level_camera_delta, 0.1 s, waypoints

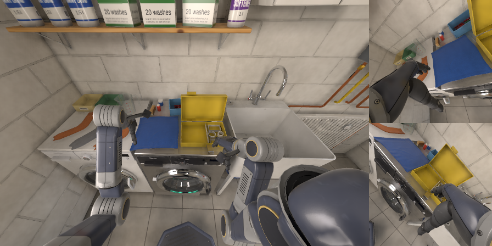R 160 486 288, 0 100 0, -29 0 96, 96, tips 15 -12 123, 21 106 124, 4 106 125, -13 107 122, -28 104 102. L -240 449 388, 0 100 0, 29 0 -96, 96, tips 15 12 123, 21 -106 124, 4 -106 125, -13 -107 122, -28 -104 102. Base. Head -17 44. Camera 663, 0 70 71, 100 0 0

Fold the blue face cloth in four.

R500500501 L500500501 B523498492
